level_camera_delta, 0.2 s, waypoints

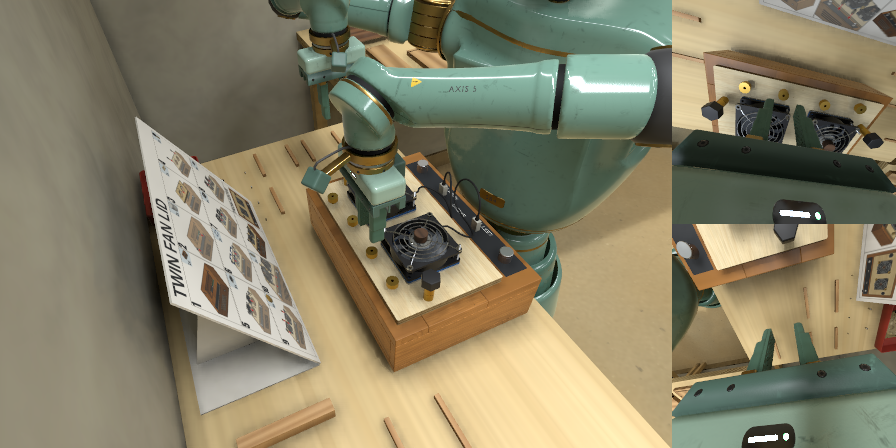R -30 456 757, 0 100 0, -92 0 -39, 29. L 21 476 463, 0 100 0, -39 0 92, 29. Base. Camera 660, -5 71 70, 100 6 0

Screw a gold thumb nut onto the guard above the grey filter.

R500500500 L502514500 B500500500
